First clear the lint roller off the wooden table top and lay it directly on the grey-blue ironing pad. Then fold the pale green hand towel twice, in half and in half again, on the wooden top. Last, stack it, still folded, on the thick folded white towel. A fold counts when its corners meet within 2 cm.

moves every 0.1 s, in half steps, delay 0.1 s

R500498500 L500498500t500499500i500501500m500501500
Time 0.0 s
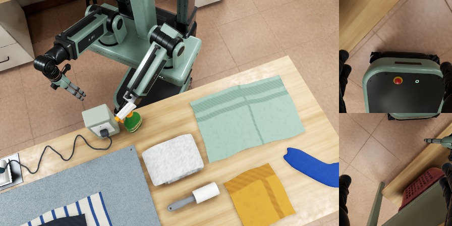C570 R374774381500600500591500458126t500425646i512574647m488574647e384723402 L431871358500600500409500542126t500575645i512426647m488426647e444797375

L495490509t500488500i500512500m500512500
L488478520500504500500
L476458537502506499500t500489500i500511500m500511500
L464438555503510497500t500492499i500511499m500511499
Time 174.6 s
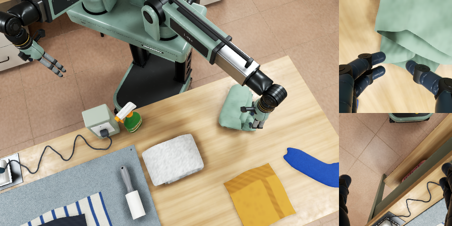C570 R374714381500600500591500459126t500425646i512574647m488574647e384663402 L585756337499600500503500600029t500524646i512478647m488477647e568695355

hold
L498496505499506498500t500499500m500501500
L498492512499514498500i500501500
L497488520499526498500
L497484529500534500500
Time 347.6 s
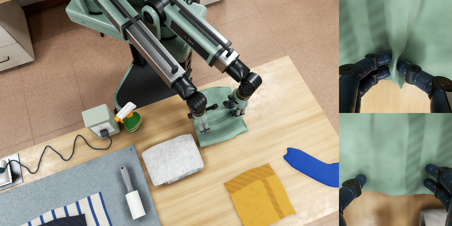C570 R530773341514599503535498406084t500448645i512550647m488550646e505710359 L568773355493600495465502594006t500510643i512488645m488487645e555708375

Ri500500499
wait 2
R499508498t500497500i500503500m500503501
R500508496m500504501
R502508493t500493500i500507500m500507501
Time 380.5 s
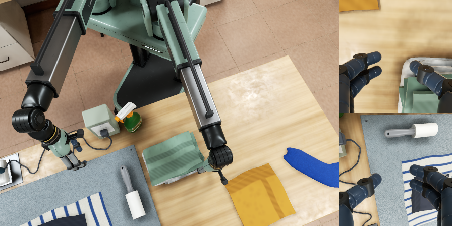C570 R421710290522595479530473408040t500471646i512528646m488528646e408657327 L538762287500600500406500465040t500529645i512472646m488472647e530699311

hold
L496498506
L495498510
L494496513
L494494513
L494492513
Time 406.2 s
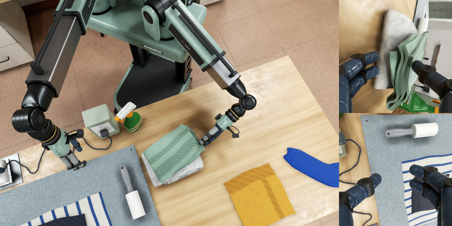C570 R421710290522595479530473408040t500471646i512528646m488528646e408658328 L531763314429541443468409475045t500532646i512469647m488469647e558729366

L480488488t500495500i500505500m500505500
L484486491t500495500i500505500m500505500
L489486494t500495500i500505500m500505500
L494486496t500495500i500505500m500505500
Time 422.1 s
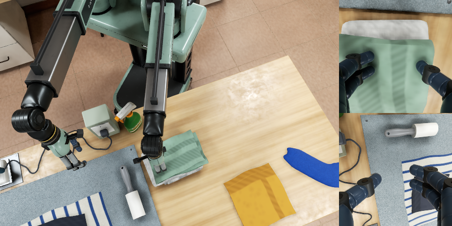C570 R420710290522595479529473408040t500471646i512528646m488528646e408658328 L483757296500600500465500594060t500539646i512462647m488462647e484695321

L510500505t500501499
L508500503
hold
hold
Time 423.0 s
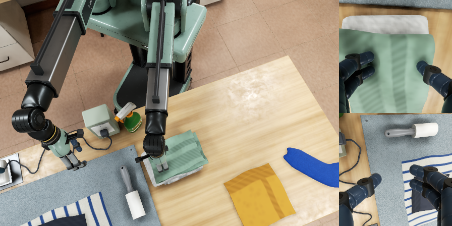C570 R420710290522595479530473408040t500471646i512528646m488528646e408658328 L485755297500600500465500594060t500539645i512462647m488462647e486694322

L500470500
L500484500
hold
hold
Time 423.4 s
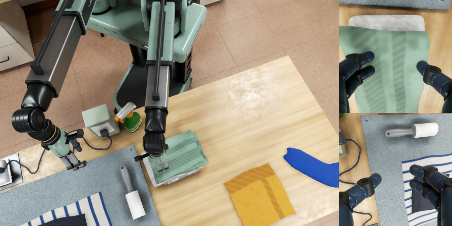C570 R420710290522595479530473408040t500471646i512528646m488528646e408658328 L485749297500600500465500594060t500540645i512462647m488462647e486689322

hold
L489498489499498496500
L478500476498498494500
L462502459496500491500
L452504444496500489500
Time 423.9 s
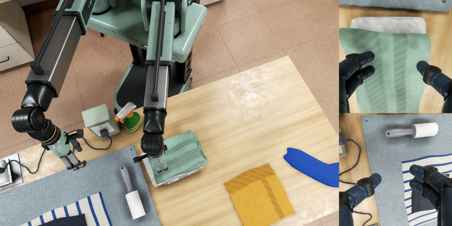C570 R420710290522595479530473408040t500471646i512528646m488528646e408658328 L484749295501600500465501594060t500540645i512462647m488462647e484689320

L441506433495500487500
L439506427494498485500
L437506426494498485500
L437506428494498485500
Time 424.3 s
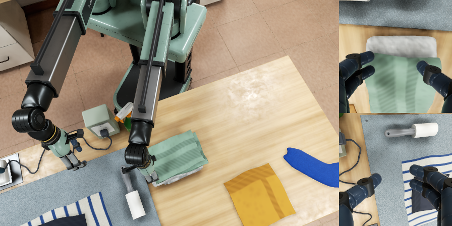C570 R420710290522595479530473408040t500471646i512528646m488528646e408658328 L475751284509600497464506593060t500540645i512462647m488462647e473690311

L440506429494500485500
L444504434495500487500
L453504446496500489500
L465502460496500491500
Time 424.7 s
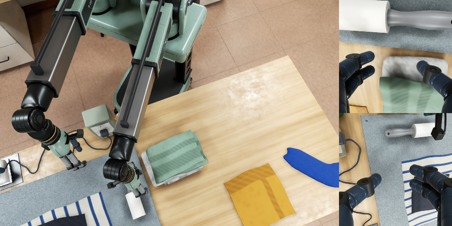C570 R420710290522595479530473408040t500471646i512528646m488528646e408658328 L465752272518598495465511593060t500540645i512462647m488462647e460692300

L480500478
hold
hold
hold
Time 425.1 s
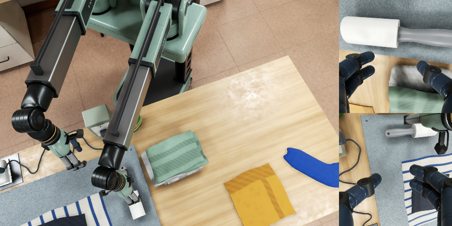C570 R420710290522595479530473408040t500471646i512528646m488528646e408658328 L461752266522597493465514593060t500540645i512462647m488462647e454693295

L501498504503506501500t500495500i500505500m500505500
L502496506504512500500
L506496510506522500500i500505500m500505500
L510494513508528499500m500502500
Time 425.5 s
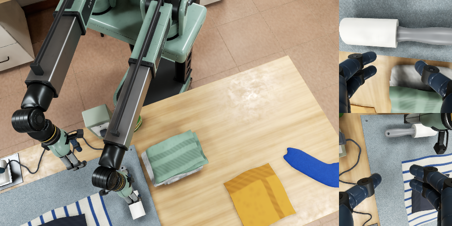C570 R420710290522595479529473408040t500471646i512528646m488528646e408658328 L461752267521598494469513594053t500536645i512466647m488465647e454693295

L512494515511534500500t500491499i500508499m500507499
L513492516513536499500t500496500i500503500m500503500
L513492516513538499500t500491499i500507499m500508499
L514492518514540499500t500503500i500497500m500498500
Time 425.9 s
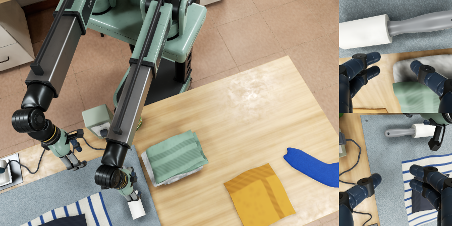C570 R420710290522595479530473408040t500471646i512528646m488528646e408658328 L463752269520598496488507599042t500530645i512471647m488470646e456692296

L513492516514540499500
L513494516515540500500t500505501
L513494516513538501500
L513494516513538499500
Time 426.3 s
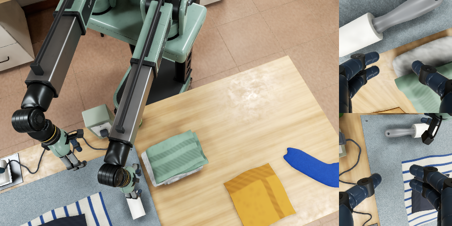C570 R420710290522595479530473408040t500471646i512528646m488528646e408658328 L465751272520598499512498599047t500533645i512469646m488468646e458691297

L511492517513538499500
L511492517513538499500
L512492519513538499500
L514494518513538499500
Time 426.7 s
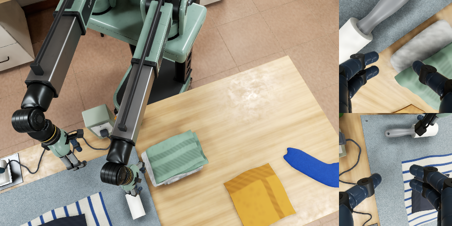C570 R420710290522595479530473408040t500471646i512528646m488528646e408658328 L467750275520598502534491594048t500533646i512468646m488468646e460691298

L513494516514538499500
L513494516514540499500
L511492517514540499500
L513492516513538499500
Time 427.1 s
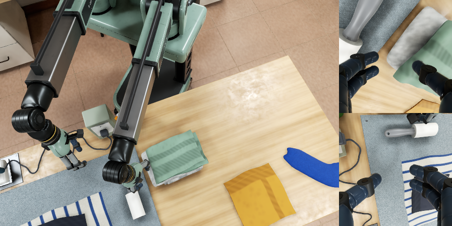C570 R420710290522595479530473408040t500471646i512528646m488528646e408658328 L469749278522597505555483582048t500533646i512468646m488468646e462690299

L513494516513538499500
L513494516513538499500
L511494517513538499500
L511494517513538499500
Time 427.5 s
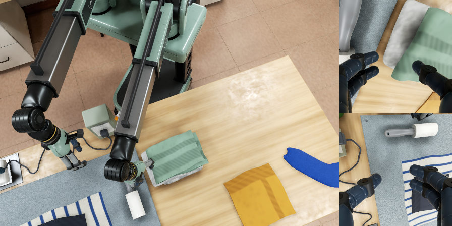C570 R420710290522595479530473408040t500471646i512528646m488528646e408658328 L472748281523597508572477566048t500533646i512468646m488468646e463690300

L511494517514538499500
L512494519514538499500
L514498518513536499500
L514504520511532500500
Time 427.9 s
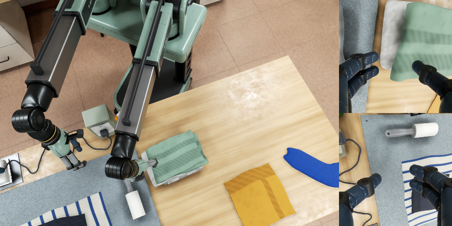C570 R420710290522595479530473408040t500471646i512528646m488528646e408658328 L474748283526596510585473546048t500533646i512468646m488468646e463690302

L518520523506522500500
L521534526504512500500
L521540526
L518536523
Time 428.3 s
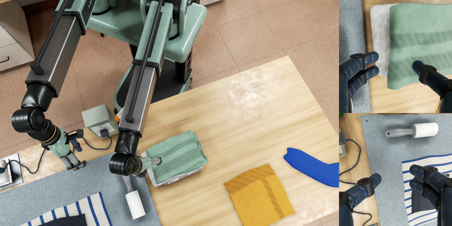C570 R420710290522595479530473408040t500471646i512528646m488528646e408658328 L477752287527596511590471534048t500533646i512468646m488468646e465692305

L510524515
L506510509
hold
hold
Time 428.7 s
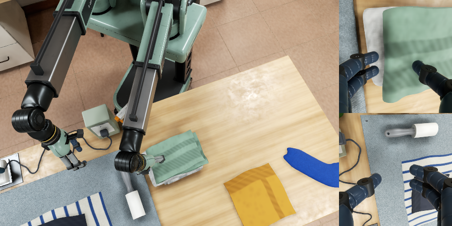C570 R420710290522595479530473408040t500471646i512528646m488528646e408658328 L479756290527596511590471533048t500533646i512468646m488468646e467697308

hold
L498502501
L498506501
L498510501
L501510502
L501510502
